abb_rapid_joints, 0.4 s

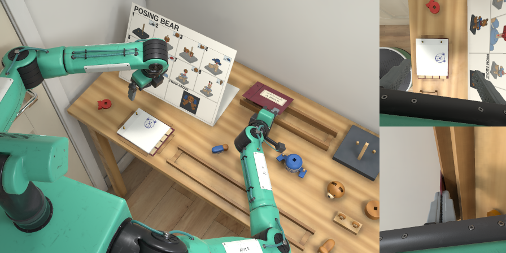R joints 34 32 -47 76 -15 -42 -19, 793 -323 74, 89 -17 -43, -42 9 -90, 2. L joints 78 16 -84 82 68 -105 -50, 641 74 230, 6 29 -95, 92 -39 -6, 110. Torso joints 765. Base. Camera -145 -461 1522, 46 23 -86, 38 -92 -4
T_ROB_R: MoveAbsJ [33.6,31.5,-46.6,75.6,-14.5,-41.6,-18.8], vmax, fine, tool0;
T_ROB_R: g_MoveTo 1.8;
T_ROB_L: MoveAbsJ [78.3,16.1,-84.0,82.3,67.9,-105.1,-49.6], vmax, fine, tool0;
T_ROB_L: g_MoveTo 110.0;
Set_torso [764.8];
Set_base [0.0,0.0,0.0];

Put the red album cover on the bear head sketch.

T_ROB_R: MoveAbsJ [32.3,34.9,-46.2,84.7,-12.2,-47.4,-20.7], vmax, fine, tool0;
T_ROB_R: g_MoveTo 0.3;
T_ROB_L: MoveAbsJ [78.3,16.2,-84.0,82.3,67.9,-105.1,-49.6], vmax, fine, tool0;
Set_base [0.0,0.1,0.0];
